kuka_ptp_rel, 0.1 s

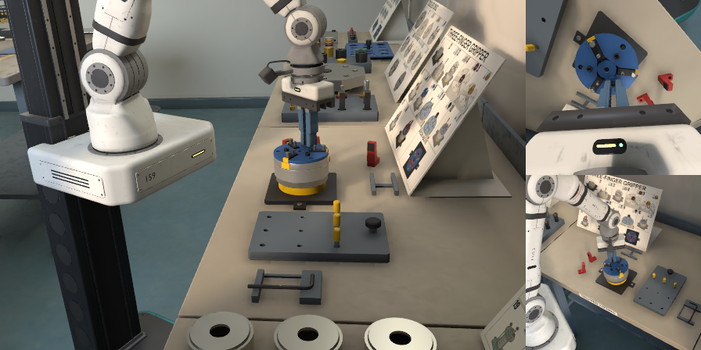R joints -18 19 124 0 36 131, 457 133 102, 1 0 -100, -93 38 -1, 8. Torso joints 524. Base. Camera 981 -771 468, -53 75 -39, 83 56 -5

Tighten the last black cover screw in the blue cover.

PTP_REL {A1 -0.06, A2 0.01, A3 -0.01, A4 -0.18, A5 0.02, A6 9.53}
GRIP(0.0)
